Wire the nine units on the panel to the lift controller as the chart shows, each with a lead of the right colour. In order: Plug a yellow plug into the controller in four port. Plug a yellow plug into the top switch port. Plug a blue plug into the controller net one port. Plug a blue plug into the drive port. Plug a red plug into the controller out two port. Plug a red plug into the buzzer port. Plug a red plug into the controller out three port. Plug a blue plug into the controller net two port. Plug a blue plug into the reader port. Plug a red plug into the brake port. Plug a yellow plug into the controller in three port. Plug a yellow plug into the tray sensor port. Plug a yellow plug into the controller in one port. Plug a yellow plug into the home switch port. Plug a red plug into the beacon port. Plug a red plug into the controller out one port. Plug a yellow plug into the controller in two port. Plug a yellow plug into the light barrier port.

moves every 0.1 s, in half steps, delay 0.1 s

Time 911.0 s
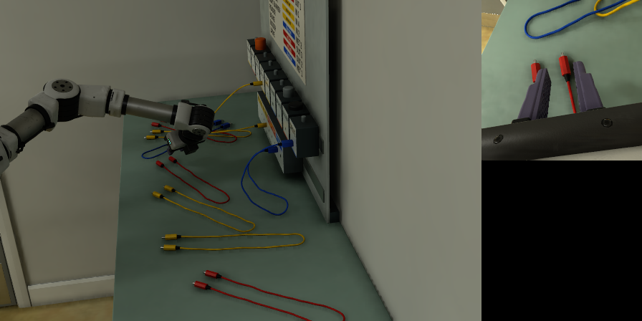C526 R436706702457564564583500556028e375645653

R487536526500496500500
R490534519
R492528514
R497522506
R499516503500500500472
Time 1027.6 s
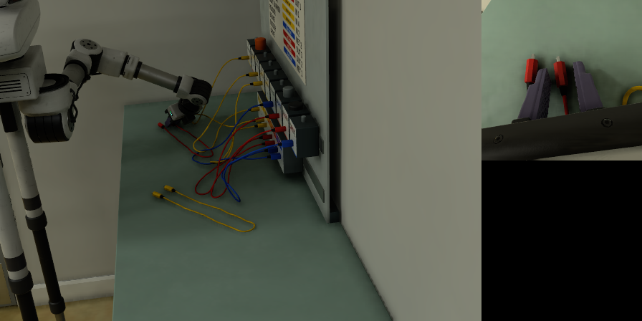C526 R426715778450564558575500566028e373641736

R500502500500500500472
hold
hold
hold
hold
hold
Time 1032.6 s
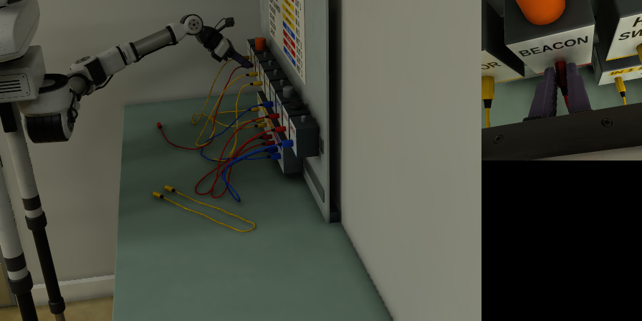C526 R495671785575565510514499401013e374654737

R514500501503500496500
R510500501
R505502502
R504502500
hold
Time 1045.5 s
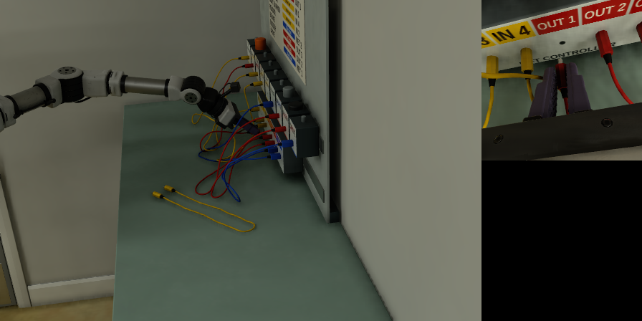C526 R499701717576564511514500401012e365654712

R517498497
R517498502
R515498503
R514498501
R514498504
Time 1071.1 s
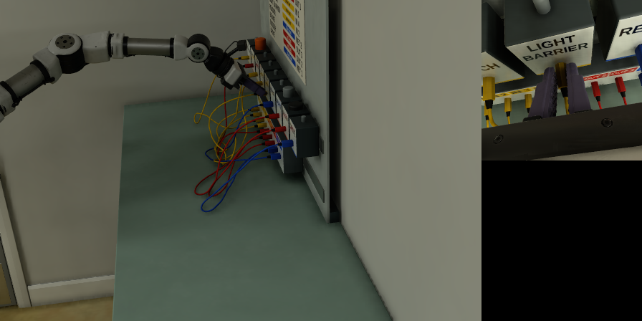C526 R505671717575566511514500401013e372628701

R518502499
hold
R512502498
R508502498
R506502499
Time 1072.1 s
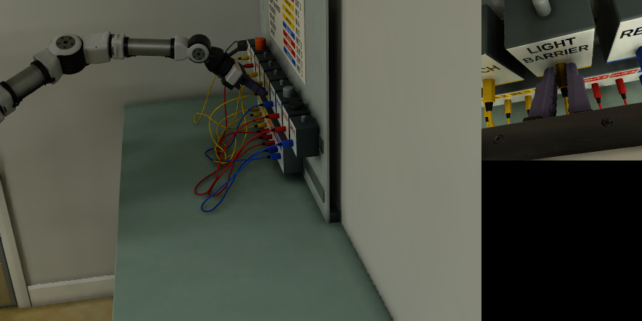C526 R505671717575565511514500401013e371628701

hold
hold
hold
R498500501
R486492499
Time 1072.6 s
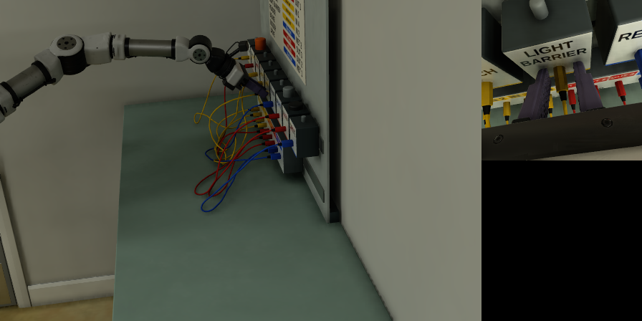C526 R506671716576564511514500401028e371628701

R468484495
R441474489499500498500e439460534
R424472479500500496540e419466548
R422474455501500486540e409470551
R428476426504500475540e413474542
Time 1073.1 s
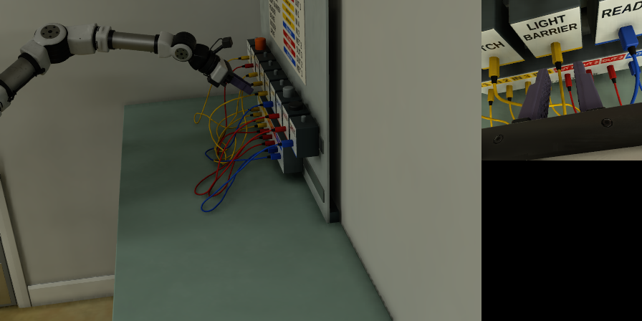C526 R490665710580559512514500401029e356620709

R435486406504502470540e428494538
R441492403504502470540e446552551
R449492409502502471530e462592556
R460490424501500474500e478590542
R469490441502500478500e490562524
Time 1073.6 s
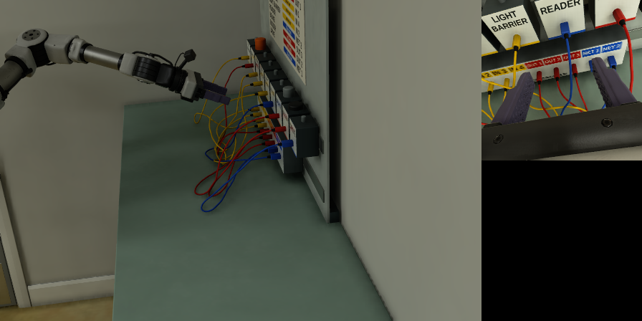C526 R477662687592537513513500401080e343631721

R484494468
hold
R502500499
hold
hold
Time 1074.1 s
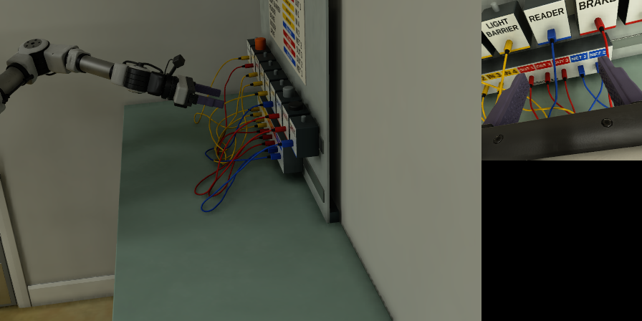C526 R475662685593534513513500401080e342635722

hold
hold
hold
hold
hold
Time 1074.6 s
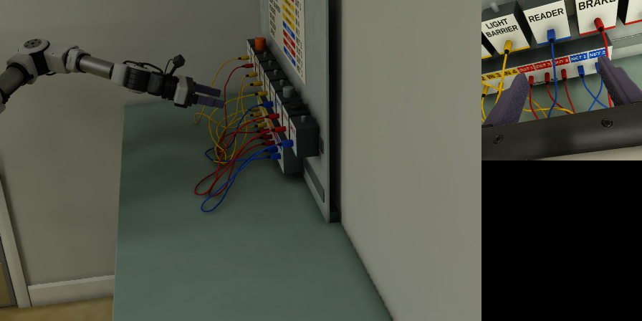C526 R475662685593534513513500401080e342635722

hold
hold
hold
hold
hold
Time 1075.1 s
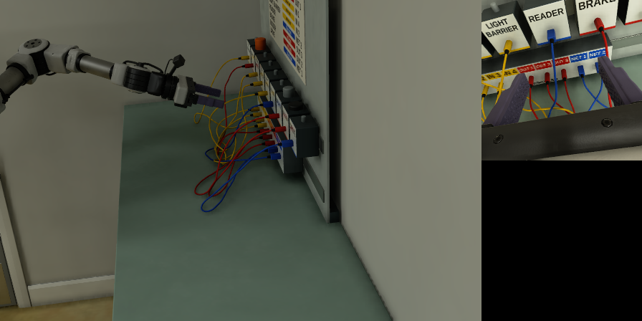C526 R475662685593534513513500401080e342635722

done
